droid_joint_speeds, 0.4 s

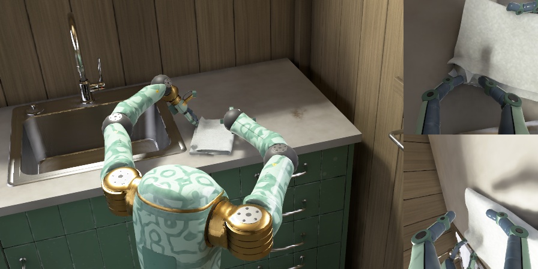R joints 99 -4 -93 58 51 -39 -131, 595 167 947, 73 47 -50, -42 -27 -87, 36, tips 0 -24 97, 0 23 97. L joints 104 47 -94 49 -59 73 -146, 568 285 929, 32 -47 -82, -82 -57 0, 16, tips 0 14 96, 0 -13 96. Torso joints 273. Camera -764 -604 1856, 71 47 -52, 51 -86 -7

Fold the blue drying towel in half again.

[0.00, 0.00, 0.00, 0.00, 0.00, 0.00, 0.00, 0.57, 0.000, 0.000, 0.000, 0.000, 0.000, 0.000, 0.10, 0.08, 0.02, 0.01, -0.01, 0.13, -0.01, 0.81, 0.000, 0.000, 0.000, 0.000, 0.000, 0.000, 0.000]
